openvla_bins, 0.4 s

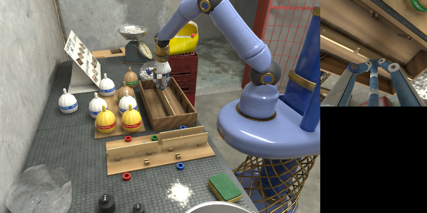R 11 -100 1188, 1 85 53, -23 -52 82, 0, tips 0 -4 147, 5 4 147, -5 4 147. Base. Camera 632, -1 -85 -53

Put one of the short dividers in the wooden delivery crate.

130 116 91 128 128 128 47 128 92 144 165 149 153 90 150 154 128 128 128
